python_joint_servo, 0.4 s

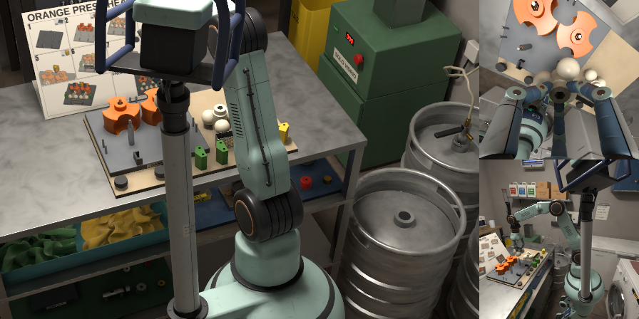R joints -5 16 90 -1 66 95, 489 45 210, 0 0 -100, 1 -100 0, 24, tips 0 -19 146, 18 11 146, -17 10 146. Torso joints 279. Base. Camera -1016 544 1444, 66 -31 -69, -39 -92 4
arm.servo_j([-0.093, 0.272, 1.574, -0.015, 1.158, 1.661])
arm.gripper.move(0.024)
arm.move_thumb(0.000, -0.019, 0.146)
arm.move_index(0.018, 0.011, 0.146)
arm.move_middle(-0.017, 0.010, 0.146)
torso.move(0.279)
base.move(0.000, 0.000, 0.000)

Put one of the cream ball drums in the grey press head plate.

arm.servo_j([-0.102, 0.286, 1.598, -0.016, 1.120, 1.677])
arm.gripper.move(0.009)
arm.move_thumb(0.000, -0.007, 0.141)
arm.move_index(0.004, 0.002, 0.139)
arm.move_middle(-0.001, -0.001, 0.137)
